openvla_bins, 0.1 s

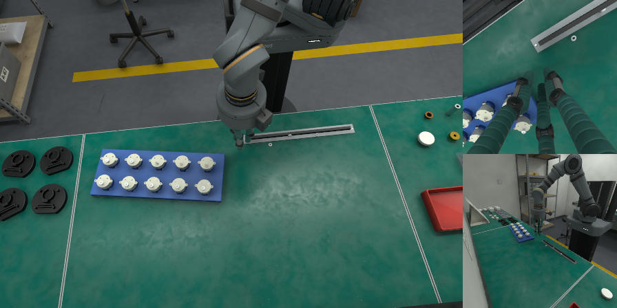R 26 -36 733, 4 42 91, 95 -29 10, 20. Base. Camera 1528, -4 -41 -91

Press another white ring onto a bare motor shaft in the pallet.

143 126 129 128 123 118 40 128 128 128
